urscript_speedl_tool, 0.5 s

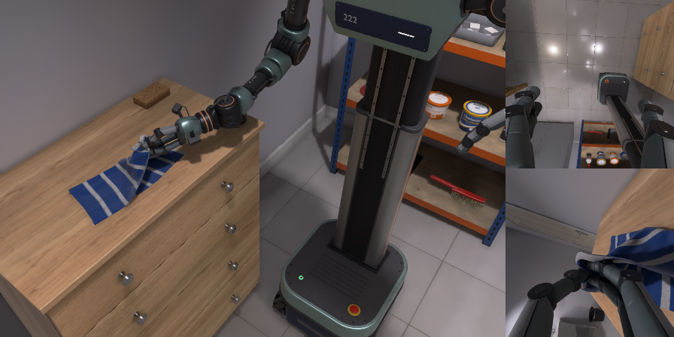R -281 748 882, -88 13 -46, -7 91 40, 0, tips 0 -9 145, 12 3 146, -12 3 146. L 396 478 512, 0 100 0, -80 0 60, 126, tips 0 75 145, 12 -74 147, -12 -74 147. Camera 854, -1 68 73, 100 1 0

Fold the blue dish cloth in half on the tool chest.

speedl(in_tool([0.021, 0.002, 0.004, -0.08, 0.20, -0.24]), a=5) # right
rq_move(255) # right
set_thumb([0.000, 0.000, 0.000]) # right
set_index([0.000, 0.000, 0.000]) # right
set_middle([0.000, 0.000, 0.000]) # right
speedl(in_tool([0.000, 0.000, 0.000, 0.00, 0.00, 0.00]), a=5) # left
rq_move(0) # left
set_thumb([0.000, 0.000, 0.000]) # left
set_index([0.000, 0.000, 0.000]) # left
set_middle([0.000, 0.000, 0.000]) # left
